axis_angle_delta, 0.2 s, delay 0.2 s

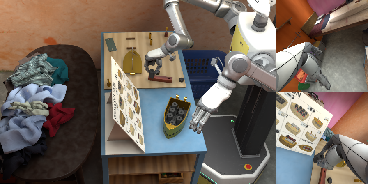R 568 12 170, 1 1 -100, 96 -29 1, 11, tips 15 31 134, 16 69 135, 7 48 68, -11 47 60. L 460 603 467, 0 0 -100, -77 -64 0, 104, tips 9 10 133, 25 -112 135, 7 -113 135, -11 -113 131. Base. Camera 797 1433 1446, -8 -70 -71, -100 8 3

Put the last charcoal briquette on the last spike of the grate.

right position: -7.6 6.2 -0.1; rotation: -0.09 0.13 -0.99 4.9; gripper: 0.0; thumb: 0.1 2.0 -0.6; index: 0.3 -1.8 -0.6; middle: 0.0 0.0 0.0; ring: 0.0 -0.1 0.0
left position: 0.0 0.0 0.0
base: 0.0 0.0 0.0
